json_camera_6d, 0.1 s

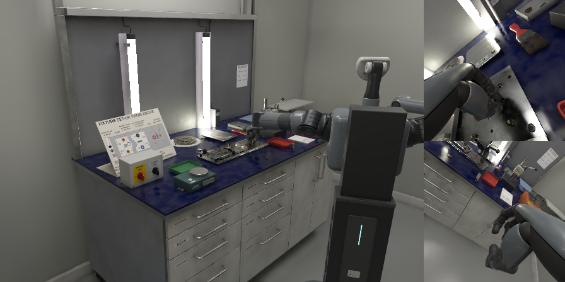R 894 -39 1889, -1 95 32, -66 -24 71, 10, tips 17 28 108, 26 65 109, 6 44 75, -13 40 67. L 265 -4 2223, -3 93 35, 79 24 -57, 2, tips 17 -36 124, 24 -53 125, 6 -56 125, -14 -43 57. Base. Camera 733, 0 -95 -32
{"right": {"position": [0.894, -0.039, 1.889], "rotation": [-0.750, 0.204, -0.629, -0.661, -0.245, 0.709], "gripper": 0.010, "thumb": [0.017, 0.028, 0.108], "index": [0.026, 0.065, 0.109], "middle": [0.006, 0.044, 0.075], "ring": [-0.013, 0.040, 0.067]}, "left": {"position": [0.265, -0.004, 2.223], "rotation": [0.617, -0.259, 0.743, 0.786, 0.243, -0.569], "gripper": 0.002, "thumb": [0.017, -0.036, 0.124], "index": [0.024, -0.053, 0.125], "middle": [0.006, -0.056, 0.125], "ring": [-0.014, -0.043, 0.057]}, "base": [0.000, 0.000, 0.000]}

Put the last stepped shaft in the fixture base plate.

{"right": {"position": [0.893, -0.039, 1.889], "rotation": [-0.750, 0.205, -0.628, -0.661, -0.244, 0.710], "gripper": 0.010, "thumb": [0.017, 0.028, 0.108], "index": [0.025, 0.065, 0.109], "middle": [0.006, 0.044, 0.075], "ring": [-0.013, 0.040, 0.066]}, "left": {"position": [0.264, -0.003, 2.223], "rotation": [0.617, -0.260, 0.743, 0.786, 0.242, -0.569], "gripper": 0.004, "thumb": [0.017, -0.035, 0.123], "index": [0.024, -0.055, 0.125], "middle": [0.006, -0.058, 0.125], "ring": [-0.013, -0.043, 0.057]}, "base": [0.000, 0.000, 0.000]}
